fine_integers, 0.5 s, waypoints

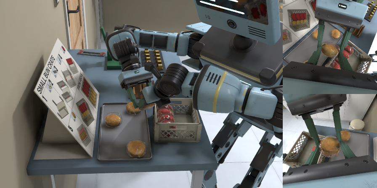R 505 -120 132, 15 73 -67, 98 -20 0, 64. L 510 -96 144, -13 -65 -74, -98 20 0, 54. Base. Camera 1172 625 756, -57 -65 -51, -76 65 1
50512,-12044,13150,-19215,-15663,-8535,6382,51021,-9550,14446,15860,-19429,6087,5415,0,0,0

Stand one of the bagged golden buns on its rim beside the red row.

50371,-12101,13254,-19215,-15663,-8535,7482,51139,-9458,14534,15880,-19419,6121,5148,-13,-12,-1
